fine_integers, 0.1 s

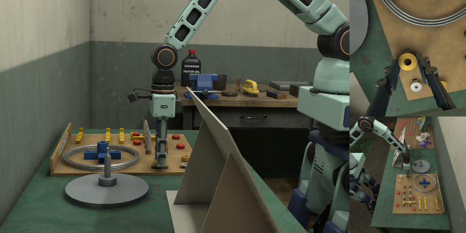R 544 34 894, 0 0 -100, 2 -100 0, 39. Base. Camera 640 1147 1249, -12 -97 -21, -99 11 4
54394,3351,89404,-31389,-340,-53,3856,0,0,0

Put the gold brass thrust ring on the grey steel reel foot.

54445,3411,91143,-31397,-340,15,3094,-15,-10,-3
